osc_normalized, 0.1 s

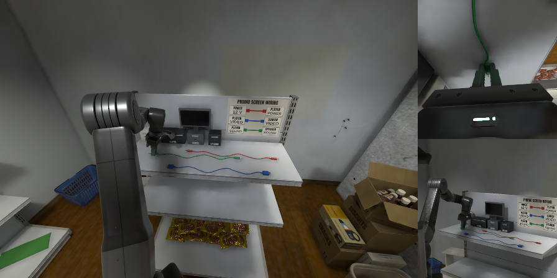R 606 -293 14, 19 18 -97, -69 73 0, 11. Base. Camera -102 -61 524, 63 -57 -53, -67 -74 0

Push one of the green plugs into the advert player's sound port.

[0.000, -0.001, 0.043, 0.000, 0.000, 0.000, 1.00, 0.000, 0.000, 0.000]
